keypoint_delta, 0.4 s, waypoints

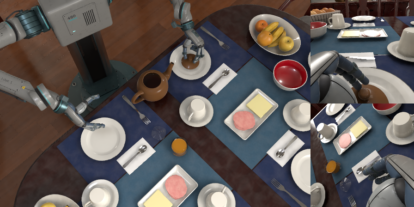R -252 1217 499, 78 43 45, 14 59 -79, 93, tips 15 -10 122, 21 103 119, 4 105 123, -13 105 119, -28 101 98. L 119 1425 848, -23 79 -57, -87 9 48, 33, tips 16 -22 122, 23 -70 123, 6 -71 122, -9 -31 77, -18 -32 69. Camera 1469, -3 92 40, 100 3 0

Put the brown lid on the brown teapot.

R500500500 L500498500528498485473503515t500489500i500509500m500509501r500500500l500500501
